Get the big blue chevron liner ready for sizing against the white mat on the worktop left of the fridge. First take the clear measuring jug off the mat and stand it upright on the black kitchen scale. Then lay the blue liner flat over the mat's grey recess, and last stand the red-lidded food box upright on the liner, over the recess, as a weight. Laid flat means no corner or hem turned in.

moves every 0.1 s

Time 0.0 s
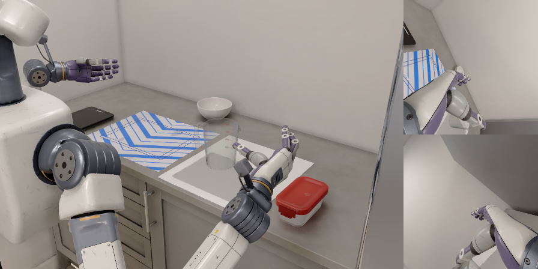C526 R531605461478486597596477518096t515488623i521606624m504606625r487607622l472604602e463661366 L422593579599487494490468406096t515512623i521394624m504394625r487393622l472396602e337665542

Lt500499500i500501500m500501500r500501500l500501500
L506502500501501501500t500489501i500512501m500512500r500512500l500509505
L516506500502503504500i500513501r500512500l500508504
L529511501503505507500t500485501i500513500m500512500r500512500
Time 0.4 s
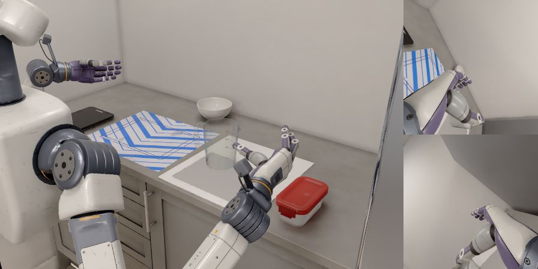C526 R531605461478486597596477518096t515488623i521606624m504606625r487607622l472604602e463661366 L426594579599491491489469406081t515502624i521407625m504405625r487404622l472404607e338664543

L541516502505507509500t500487500i500512500m500512500r500512500l501511503
L549518502506509510500t500487500i500512500m500512500r500512500l500513502
L554520502507510512500t500488500i500512500m500512500r500512500l500513501
L555520502507510513500t500489500i500512500m500512500r500512500
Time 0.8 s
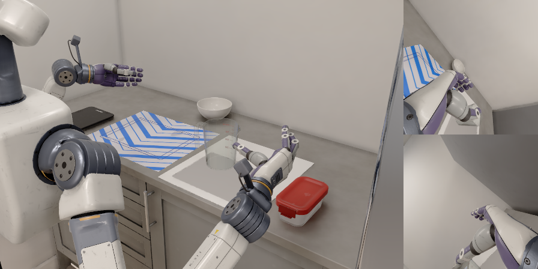C526 R531605461478486597596477518096t515488623i521606624m504606625r487607622l472604602e463661366 L446603579597507479481475405051t515486624i521421625m504419625r488419622l473420610e345661549

L556521502507510513500t500490500i500505500m500511500r500511500l500507499
L556521502507510512500t500497500i500505500m500505500r500505500l500503500
L557521502507509512500t500498500i500503500m500504500r500504500l500504500
L556520501507509512500i500501500m500501500
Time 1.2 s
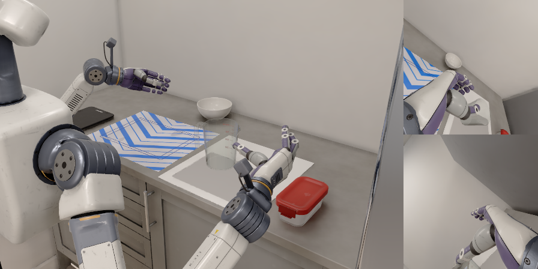C526 R531605461478486597596477518096t515488623i521606624m504606625r487607622l472604602e463661366 L469612579591525467472480406037t515480624i521428625m504428625r488427622l473425609e359655555

L556520501507510513500t500491498i500504499m500503499
L556521501507510513500t500499500i500501500m500501500
L557521501507510513500t500493499i500504500m500503500
L558521501507509513500t500502501i500499501m500499501
